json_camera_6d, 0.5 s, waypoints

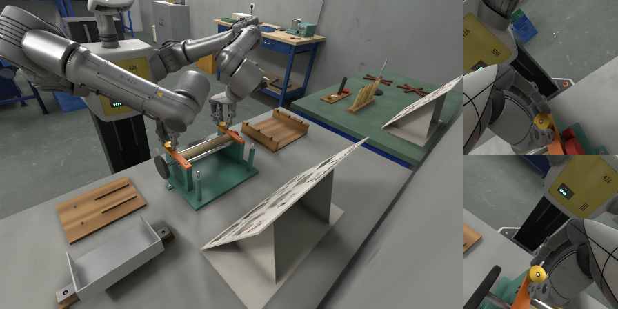R -197 -35 701, -8 79 61, -68 -49 54, 21, tips 15 30 134, 26 67 136, 7 67 135, -11 45 62. L -33 -116 826, -8 79 61, 68 49 -54, 21, tips 15 -29 134, 26 -64 135, 6 -68 135, -11 -45 61. Base. Camera 554, 7 -78 -62
{"right": {"position": [-0.197, -0.035, 0.701], "rotation": [-0.727, 0.375, -0.575, -0.682, -0.492, 0.541], "gripper": 0.021, "thumb": [0.015, 0.030, 0.134], "index": [0.026, 0.067, 0.136], "middle": [0.007, 0.067, 0.135], "ring": [-0.011, 0.045, 0.062]}, "left": {"position": [-0.033, -0.116, 0.826], "rotation": [0.725, -0.375, 0.577, 0.684, 0.488, -0.542], "gripper": 0.021, "thumb": [0.015, -0.029, 0.134], "index": [0.026, -0.064, 0.135], "middle": [0.006, -0.068, 0.135], "ring": [-0.011, -0.045, 0.061]}, "base": [0.000, 0.000, 0.000]}

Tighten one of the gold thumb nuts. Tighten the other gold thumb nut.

{"right": {"position": [-0.198, -0.032, 0.700], "rotation": [-0.539, 0.492, -0.684, -0.839, -0.385, 0.384], "gripper": 0.026, "thumb": [0.015, 0.027, 0.134], "index": [0.026, 0.071, 0.137], "middle": [0.007, 0.068, 0.135], "ring": [-0.011, 0.044, 0.064]}, "left": {"position": [-0.037, -0.113, 0.823], "rotation": [0.542, -0.489, 0.683, 0.837, 0.382, -0.391], "gripper": 0.026, "thumb": [0.015, -0.025, 0.134], "index": [0.025, -0.067, 0.135], "middle": [0.006, -0.071, 0.135], "ring": [-0.011, -0.045, 0.063]}, "base": [0.000, 0.000, -0.001]}
